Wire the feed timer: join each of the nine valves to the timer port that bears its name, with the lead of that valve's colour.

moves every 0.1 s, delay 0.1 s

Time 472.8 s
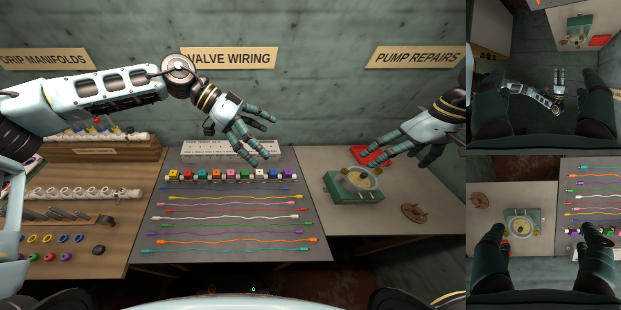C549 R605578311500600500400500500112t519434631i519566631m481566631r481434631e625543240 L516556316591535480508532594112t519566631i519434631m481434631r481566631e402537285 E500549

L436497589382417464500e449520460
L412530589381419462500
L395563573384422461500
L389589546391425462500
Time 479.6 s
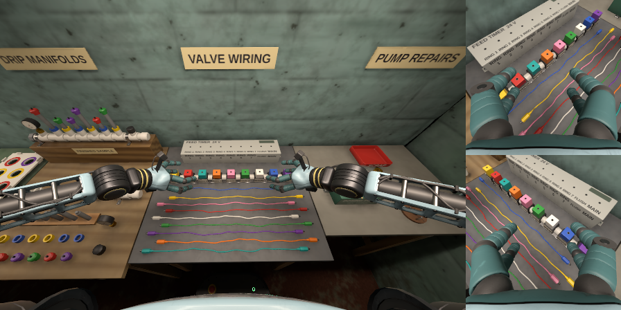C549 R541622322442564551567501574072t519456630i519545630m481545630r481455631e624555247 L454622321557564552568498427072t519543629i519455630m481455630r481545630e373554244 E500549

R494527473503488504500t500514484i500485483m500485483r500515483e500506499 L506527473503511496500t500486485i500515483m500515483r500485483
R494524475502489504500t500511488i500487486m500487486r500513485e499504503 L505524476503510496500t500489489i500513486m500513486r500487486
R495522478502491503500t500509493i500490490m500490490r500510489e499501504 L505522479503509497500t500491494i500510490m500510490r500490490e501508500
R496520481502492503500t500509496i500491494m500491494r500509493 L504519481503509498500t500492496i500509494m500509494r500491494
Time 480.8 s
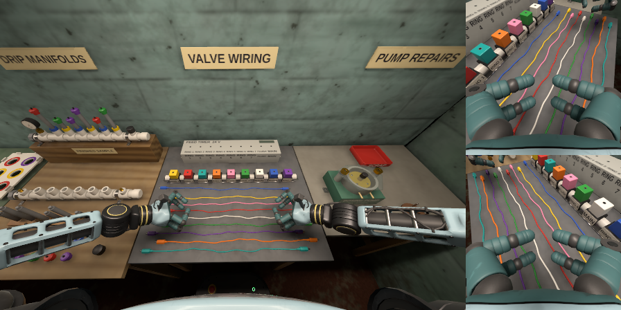C549 R537641303423553536542500591019t519483607i519517607m481517607r481483607e622556255 L459641302576553537544499410018t519517607i519483607m481483607r481517607e373564241 E500549

Re500500501 Lt500502502
Re500499501
Re500499502
Re500499502
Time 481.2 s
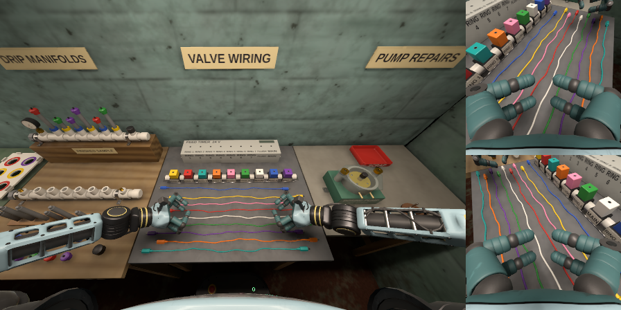C549 R537641302423553535541500591021t519481609i519518609m481518609r481481609e622556255 L459642302577553536543499410021t519519609i519482609m481482609r481518609e373564240 E500549

Re500499502
Re500500501
hold
hold
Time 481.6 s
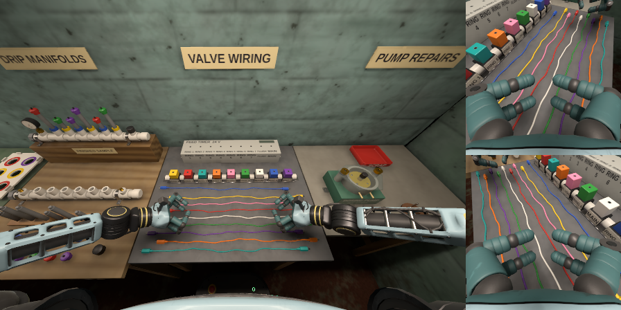C549 R537641303423553535541500591021t519481609i519519609m481519609r481481609e622556255 L459641302577553536543499410021t519519609i519481609m481481609r481519609e373564240 E500549

R500494498 L500494499
R500487498 L500487499
R500478498 L500478499
R500471498 L500471499
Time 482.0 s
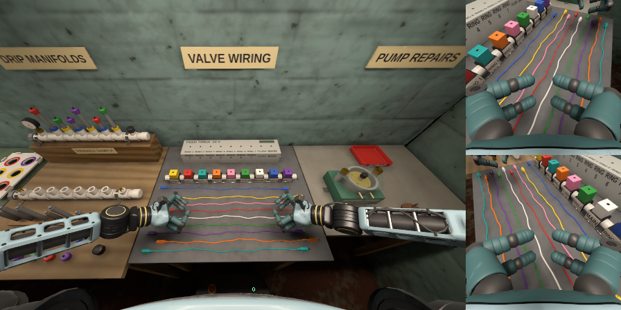C549 R536638302423553535541500591021t519481609i519519609m481519609r481481609e623555252 L458638301577553536543500410021t519519609i519481609m481481609r481519609e373562239 E500549

R500467499 L501467499
R501469500 L501465499
R501477501 L501465499
L501469499500500500500
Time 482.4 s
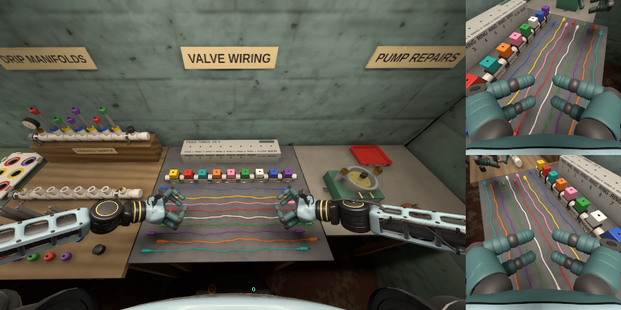C549 R536629302423553535541500591021t519481609i519519609m481519609r481481609e626554243 L459628302577553536543500410021t519519609i519481609m481481609r481519609e372556236 E500549

R500494500
hold
L500496499
L500498499
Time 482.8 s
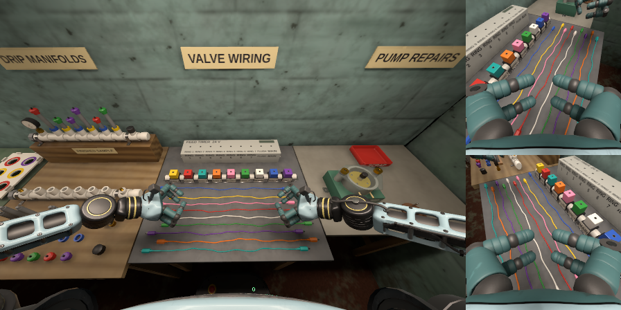C549 R536627303423553535541500591021t519481609i519519609m481519609r481481609e626554242 L459623302577553536543500410021t519519609i519481609m481481609r481519609e371554234 E500549

hold
hold
R501498501501500500500
R502496508504501499500
R503492520509503498500
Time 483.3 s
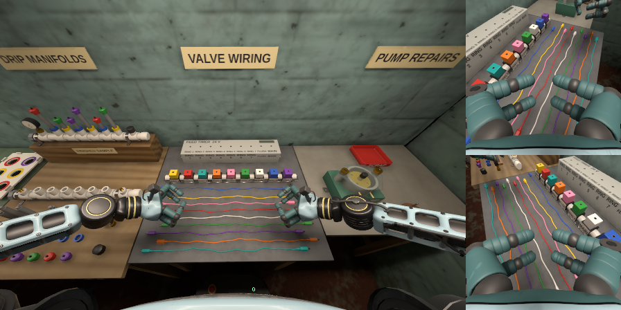C549 R537627303423553536542499591021t519481609i519519609m481519609r481481609e626554242 L459622302577553536543500410021t519519609i519481609m481481609r481519609e371554234 E500549

R505487532515505496500
R508481544519508493500
R512477554523510489500
R516473562525512485500e496498515
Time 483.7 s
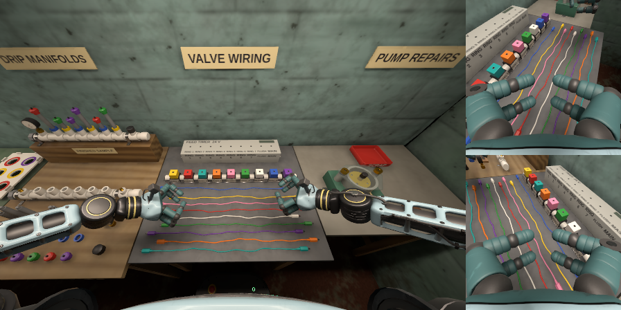C549 R539622316429550550547480586021t519481609i519519609m481519609r481481609e625554245 L459622302577553536543500410021t519519609i519481609m481481609r481519609e371554234 E500549

R520471565524513481500e496504515 Le500500500
R523472563521514476500e495507515
R526476556516513471500e495509515
R529482547508511466500e494512516
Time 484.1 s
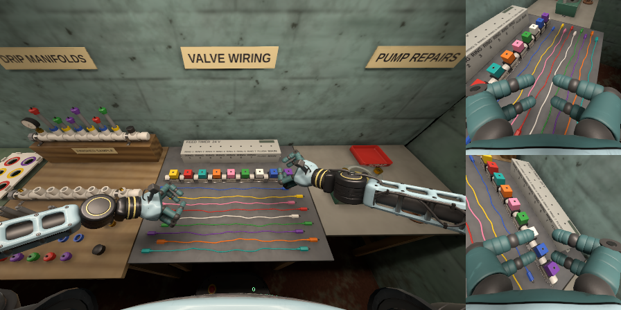C549 R546613338450549571549448570021t519481609i519519609m481519609r481481609e624555250 L459622302577553536543500410021t519519609i519481609m481481609r481519609e371554233 E500549

R532490534499508461500e492515518
R534498517488505457500e491514520
R536503498479502455500e490512521
R536504481473499456500e489509522
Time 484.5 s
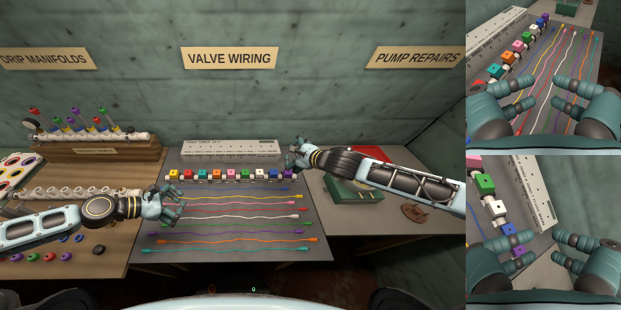C549 R558612347482569570527435571021t519481609i519519609m481519609r481481609e621559255 L459623301577553536543500410021t519519609i519481609m481481609r481519609e371554233 E500549

R536501468469497458500e490508520
R535495461467496461500e489506521
R533489457467495464500e489505520
R529484456468494468500e489504519
